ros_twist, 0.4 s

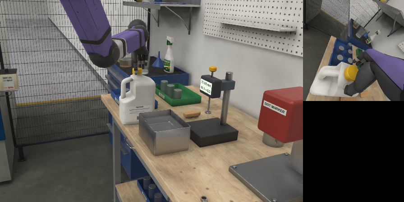R 574 -223 268, 0 -2 -100, 99 -14 0, 70, tips 15 5 122, 21 90 122, 4 91 123, -12 90 120, -27 91 103. Base. Camera -729 -158 593, 93 -10 -35, -10 -99 3

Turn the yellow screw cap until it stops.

twist: {linear: {x: -0.010, y: 0.005, z: -0.001}, angular: {x: 0.00, y: 0.00, z: 0.98}}
gripper: {position: 0.071}
thumb: {thumb_x: 0.000, thumb_y: 0.000, thumb_z: 0.000}
index: {index_x: 0.000, index_y: 0.000, index_z: 0.000}
middle: {middle_x: 0.000, middle_y: 0.000, middle_z: 0.000}
ring: {ring_x: 0.000, ring_y: 0.000, ring_z: 0.000}
little: {little_x: 0.000, little_y: 0.000, little_z: 0.000}
cmd_vel: {linear: {x: 0.000, y: 0.000}, angular: {z: 0.000}}
